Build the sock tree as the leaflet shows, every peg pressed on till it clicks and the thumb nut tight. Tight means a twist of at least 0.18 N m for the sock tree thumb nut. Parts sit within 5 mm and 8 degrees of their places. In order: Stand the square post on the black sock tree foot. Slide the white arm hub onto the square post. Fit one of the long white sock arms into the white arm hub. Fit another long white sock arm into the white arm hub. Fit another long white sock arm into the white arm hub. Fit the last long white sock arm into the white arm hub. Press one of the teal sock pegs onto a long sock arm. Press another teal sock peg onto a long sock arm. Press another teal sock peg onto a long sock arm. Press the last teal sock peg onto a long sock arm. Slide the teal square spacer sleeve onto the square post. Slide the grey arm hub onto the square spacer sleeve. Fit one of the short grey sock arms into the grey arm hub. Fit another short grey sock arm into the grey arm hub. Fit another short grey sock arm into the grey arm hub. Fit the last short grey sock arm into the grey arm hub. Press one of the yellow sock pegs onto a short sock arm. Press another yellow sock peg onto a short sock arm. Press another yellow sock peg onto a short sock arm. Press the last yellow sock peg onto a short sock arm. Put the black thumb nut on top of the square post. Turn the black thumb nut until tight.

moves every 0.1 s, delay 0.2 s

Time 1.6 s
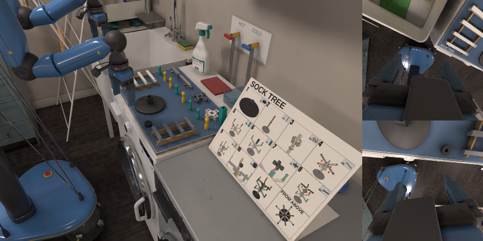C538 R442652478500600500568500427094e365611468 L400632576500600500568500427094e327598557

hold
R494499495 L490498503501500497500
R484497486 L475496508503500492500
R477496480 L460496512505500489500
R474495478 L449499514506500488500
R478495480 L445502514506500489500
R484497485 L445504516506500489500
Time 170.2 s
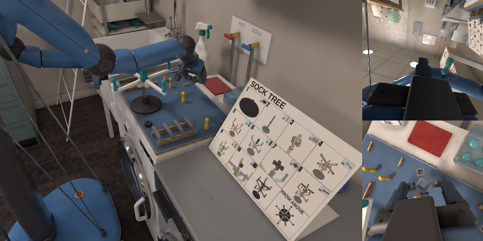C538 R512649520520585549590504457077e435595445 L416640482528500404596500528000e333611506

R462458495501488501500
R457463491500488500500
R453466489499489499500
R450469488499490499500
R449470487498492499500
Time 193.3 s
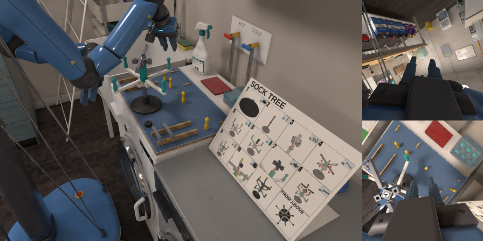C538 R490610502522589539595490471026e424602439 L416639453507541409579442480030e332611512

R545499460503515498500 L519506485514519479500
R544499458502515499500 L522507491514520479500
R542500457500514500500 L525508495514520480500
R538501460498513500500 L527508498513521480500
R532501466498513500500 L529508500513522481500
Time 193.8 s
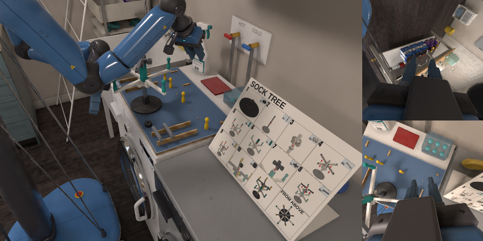C538 R515609479536585538583489445026e431601431 L425642443499564423537429440030e349612510

R524502474498511500500 L532508502513522481500
R516502481498508500500 L534508502512522481500
R508501489499505500500 L535508503512523482500
L536508504513523483500
L538508503513524483500
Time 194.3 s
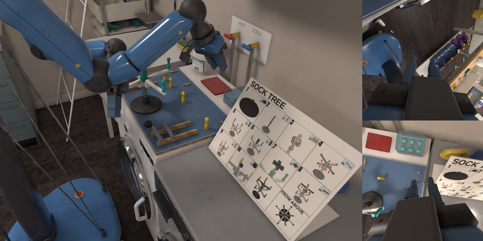C538 R531610462543586527570488429026e439598428 L442647443497582442482443420030e368608503

L539510502512524483500
L539513502512524484500
L539516503512524485500
L534519504511523486500
L527520505510520488500
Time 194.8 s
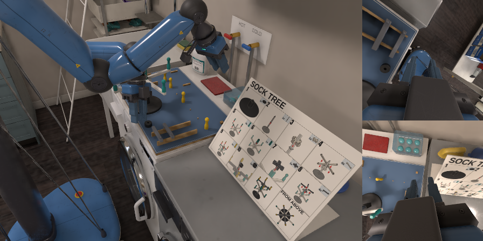C538 R532610462543586526568488428026e439598428 L463653444503593463432475431030e386599495

R499499500 L519519505507514492500
L512516505504509495500
L505509504502504497500
L501502501
hold
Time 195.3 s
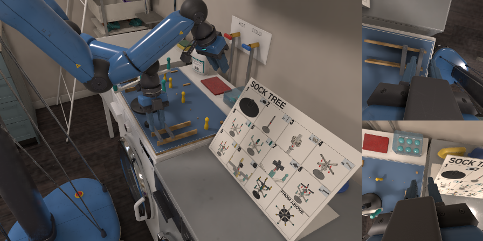C538 R532610461543586526568488428026e439598428 L477664447510597476410498455030e398591490

hold
hold
hold
R500499501
hold
hold
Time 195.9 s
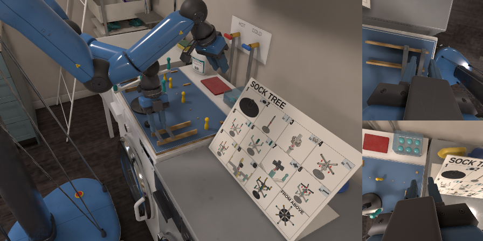C538 R532610461543586526568488428026e439598428 L477664447511597476410499456030e398591490

R500500500
hold
L500502500
L500511500
L500519500
L499519500
L499515500500500499470
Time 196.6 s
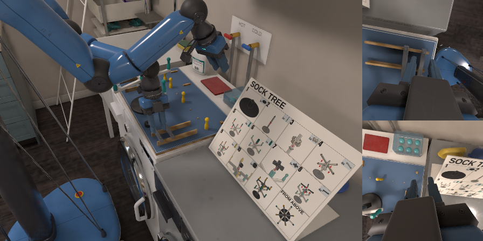C538 R532610462543586526568488428026e439598428 L477666447511597476410499456030e398590490

L499508500
hold
hold
hold
hold
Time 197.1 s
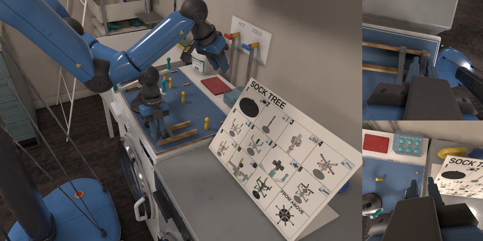C538 R532610462543586526568488428026e439598428 L477673447512596476410500456012e400588489

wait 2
L504482501500499499500
L509464502499496498500
L519456505498490496500
L529454509497484495500
L534451514496480495500
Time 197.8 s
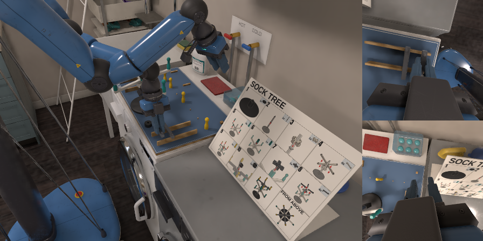C538 R532610462543586526568488428026e439598428 L479665447514596476412501453011e398591490

L533451518496477497500
L525453524497474499500
L515454530497472500500
L500457536498473501500
L487460541499475503500
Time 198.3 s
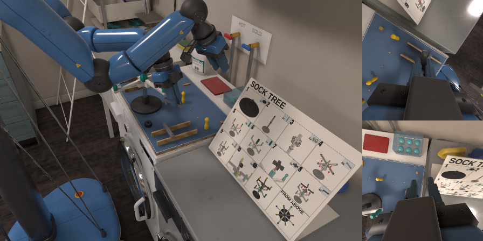C538 R532610462543586526568488428026e439598428 L495639456530593479437503422011e401589493

L480463544500478505500
L479466545501480505500
L482470542501483505500
L486474538502487505500
L493480530502491504500
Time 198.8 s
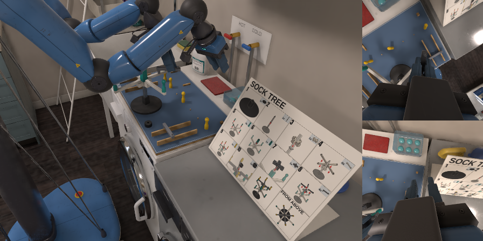C538 R532609462543586526569488428026e439598428 L489617479532594492478499402011e398593499

L498487521501494503500
L500494511
L500498504501500501500
hold
hold
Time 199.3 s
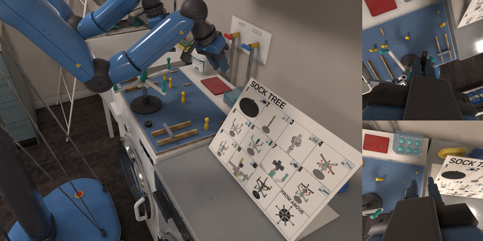C538 R532610462543586526568488428026e439598428 L485607493527596498494499400011e401591504

hold
hold
B500505501
B500516501
B500528500
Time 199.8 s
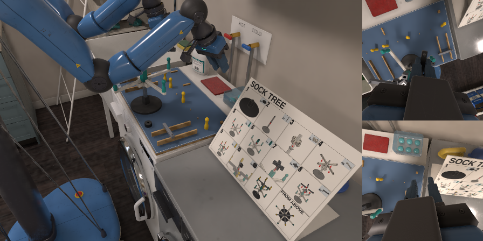C538 R532610462543586526569488428026e439598428 L485607493527596499494500400011e401591503

B500532500
B500526501
B500513501
R502501495500500500500
R505503489
